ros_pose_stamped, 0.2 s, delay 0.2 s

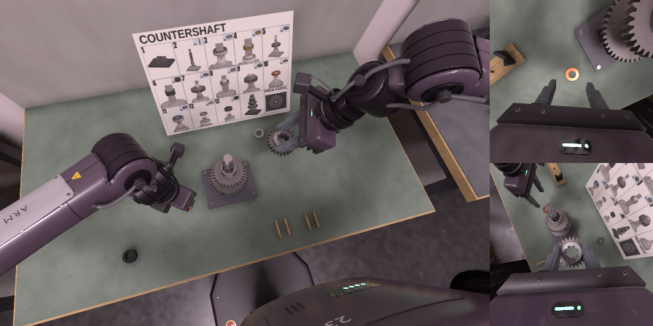R 423 -58 1107, 18 47 -87, 93 -37 0, 41. L 391 203 946, 7 -6 -100, -62 -79 0, 59. Base. Camera 222 103 1577, 33 -13 -94, -26 -96 5
right_pose: {position: {x: 0.4230, y: -0.0584, z: 1.1073}, orientation: {x: -0.799, y: -0.543, z: -0.213, w: 0.147}}
right_gripper: {position: 0.0409}
left_pose: {position: {x: 0.3912, y: 0.2035, z: 0.9459}, orientation: {x: 0.944, y: -0.328, z: 0.043, w: 0.015}}
left_gripper: {position: 0.0592}
base: {forward: 0.0000, left: 0.0000, turn_left: 0.000}

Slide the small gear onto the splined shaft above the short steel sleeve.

right_pose: {position: {x: 0.4241, y: 0.0080, z: 1.1217}, orientation: {x: -0.791, y: -0.554, z: -0.212, w: 0.150}}
right_gripper: {position: 0.0015}
left_pose: {position: {x: 0.3899, y: 0.2042, z: 0.9275}, orientation: {x: 0.945, y: -0.327, z: 0.021, w: 0.011}}
base: {forward: 0.0001, left: 0.0000, turn_left: 0.000}
